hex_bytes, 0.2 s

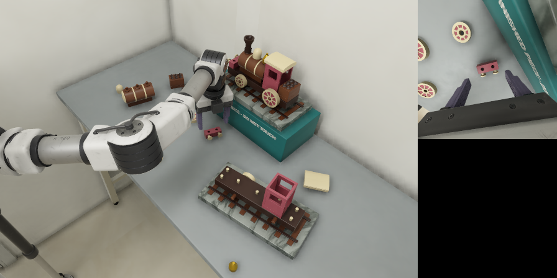R 14 743 747, 0 100 0, 95 0 33, 76. Base. Camera 813, 0 74 67, 100 0 0

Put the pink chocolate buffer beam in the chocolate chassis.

8587F786E7FF7F87A94E5800800800
